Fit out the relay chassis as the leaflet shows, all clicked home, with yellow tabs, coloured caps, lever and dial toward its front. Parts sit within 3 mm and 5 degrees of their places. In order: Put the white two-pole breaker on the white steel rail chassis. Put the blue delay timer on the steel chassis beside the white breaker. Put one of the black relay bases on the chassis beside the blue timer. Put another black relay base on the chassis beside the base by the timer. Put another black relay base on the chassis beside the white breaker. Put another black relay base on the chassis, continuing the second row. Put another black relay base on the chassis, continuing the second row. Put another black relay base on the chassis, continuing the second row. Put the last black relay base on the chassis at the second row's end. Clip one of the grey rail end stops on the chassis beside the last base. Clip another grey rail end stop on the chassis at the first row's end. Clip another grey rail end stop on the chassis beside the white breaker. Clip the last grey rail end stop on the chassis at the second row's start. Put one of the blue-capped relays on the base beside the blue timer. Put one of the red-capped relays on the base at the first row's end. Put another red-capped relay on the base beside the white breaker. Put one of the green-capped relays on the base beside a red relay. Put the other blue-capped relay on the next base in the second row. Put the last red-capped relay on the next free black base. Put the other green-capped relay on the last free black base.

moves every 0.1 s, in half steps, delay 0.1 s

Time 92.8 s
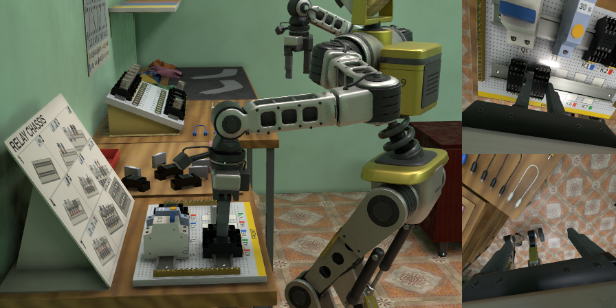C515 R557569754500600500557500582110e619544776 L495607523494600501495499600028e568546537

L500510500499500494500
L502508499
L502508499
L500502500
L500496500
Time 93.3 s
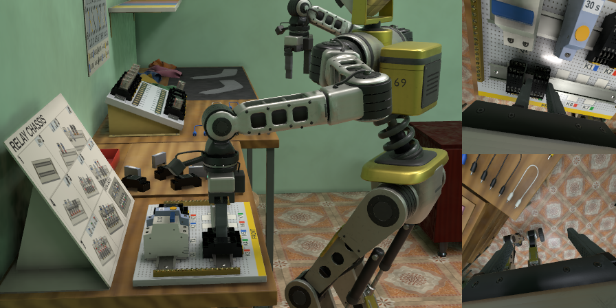C515 R557569754500600500557500582110e619544776 L494608523500600500495500600028e565545537

L500494500
hold
hold
L500496500502500499514
L499498498502500499508e498508501
L500498500
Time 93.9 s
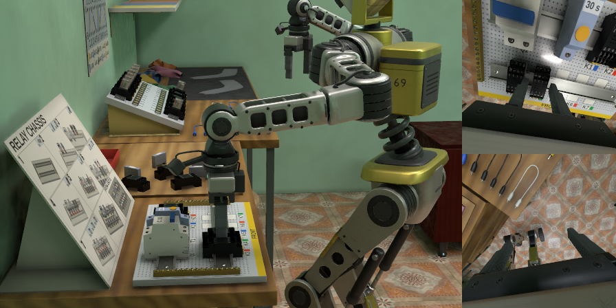C515 R557569754500600500557500582110e619544776 L495608523500600501495499600042e565545537

L500498500
L503488501
L500478504498500501500
L496474518498498501500
L490474537500494500500
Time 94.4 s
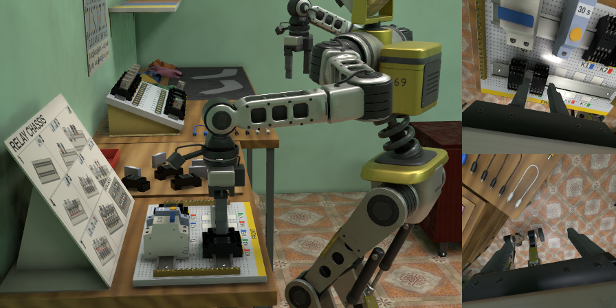C515 R557569754500600500557500582110e619543776 L494605523500600500495500600036e565545537

L483484567500492500500
L477496595500490500505e479504499
L475502617500486500500e470508499
L472502629500484500500e451502501
L470504630502484499500e438500503
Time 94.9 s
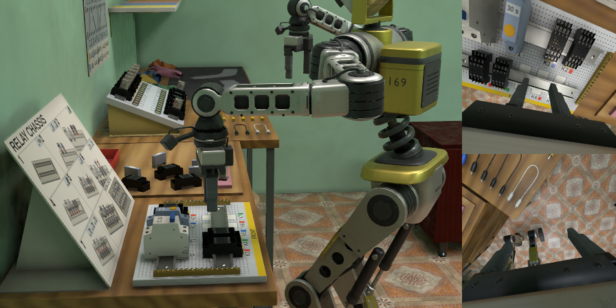C515 R557569754500600500557500582110e619543776 L488602547499600500485500599041e561544536

L469506627502484499500e425500507
L468504629500484500500e414500513
L470502635500484500500
L470500633503484501500
L469502627502484499500
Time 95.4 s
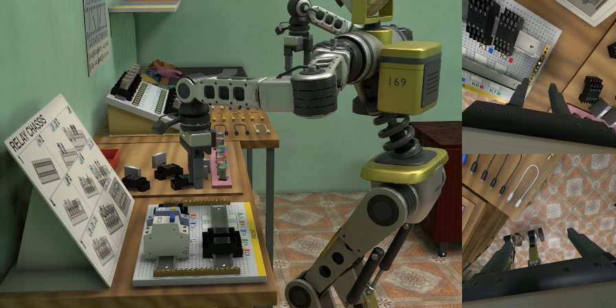C515 R557569754500600500557500582110e619543776 L479603583500600499471501596041e539543539

L469502615502484499500
L473502600501486502500
L482506574501490502500
L491508552500494500500
L496508531502496499500
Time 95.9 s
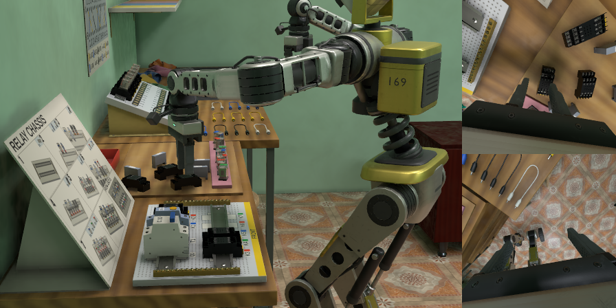C515 R557569754500600500557500582110e619543776 L472604610500600499460500591041e515540551

L497506515
L498502505
L498500501
hold
L500500500
hold
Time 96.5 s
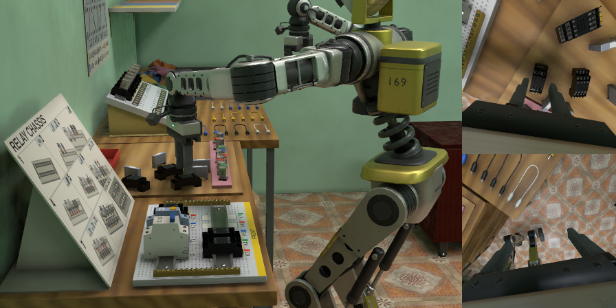C515 R557569754500600500557500582110e619543776 L472605613500600500458500591041e511540554

hold
L502508499
L504516500
L502524499
L500530500
L500524500
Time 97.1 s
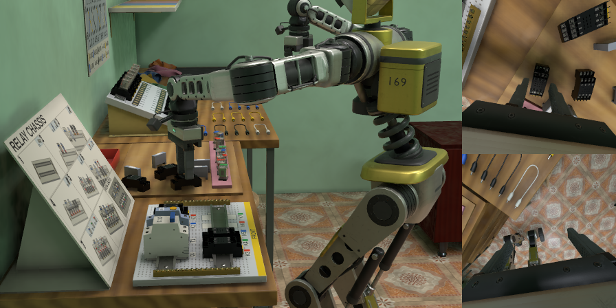C515 R557569754500600500557500582110e619543776 L472609613500600500458500591041e511540554

L502514499
L502506499500498500500
hold
hold
L500500500500500500460
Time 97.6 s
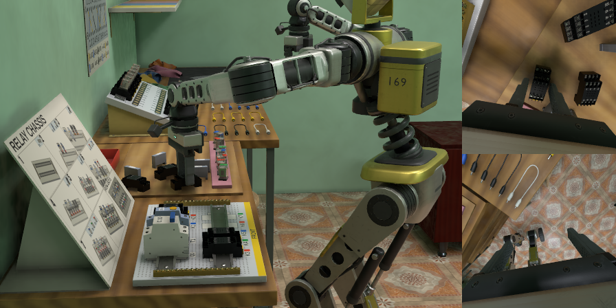C515 R557569754500600500557500582110e619543776 L472612613500600500458500591041e511541554

hold
hold
hold
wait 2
L500488500
L499476498
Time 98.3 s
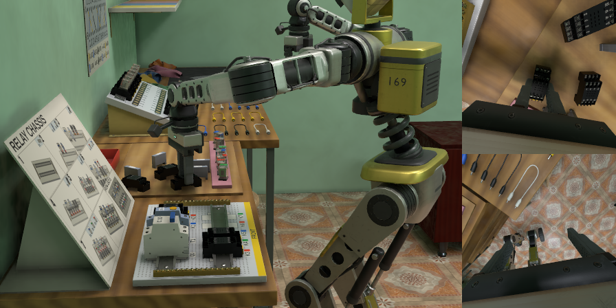C515 R557569754500600500557500582110e619543776 L472612613500600500458500591028e511541554

L502458495500502500500
L506444486
L513446464500506500500
L519460441500508500500
L526482415498512501500e579518452
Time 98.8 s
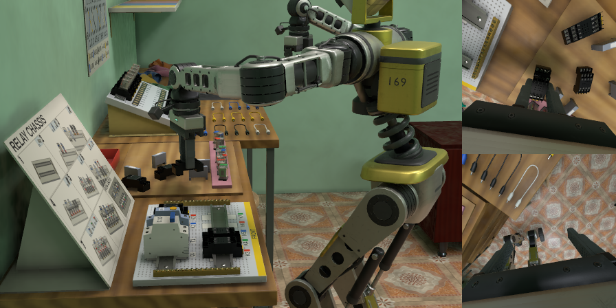C515 R557569754500600500557500582110e619543776 L474600607500600500461500592028e516540550

L529496395498514501500
L532504382501516502500
L535506376499518503500
L534506374499518503500e609516475
L531502376497518504500
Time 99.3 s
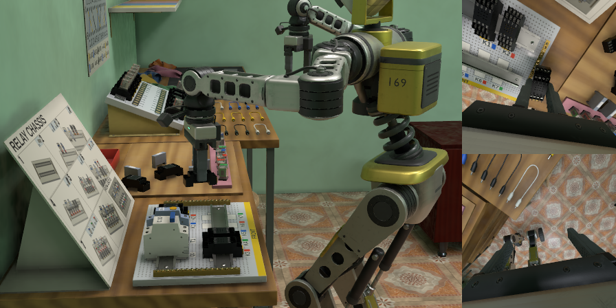C515 R557569754500600500557500582110e619544776 L483599577498600500475499597028e542544538

L531500376497516504500
L531498376497516504500e578504498
L525498388498516505500e566508502
L520500404498514505500e547502503
L515500429497510504500e529502503
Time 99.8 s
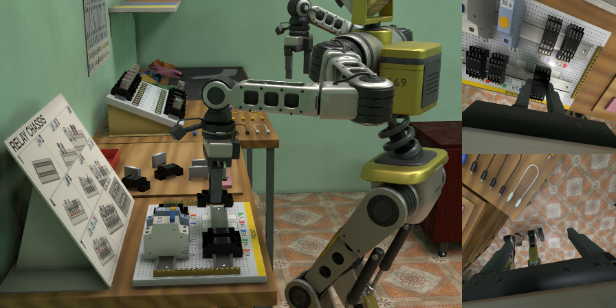C515 R557569754500600500557500582110e619544776 L492599544494600500489499599028e566547537

L512502449499508503500
L508512467499506503500
L504522482
L501526493
L502526499
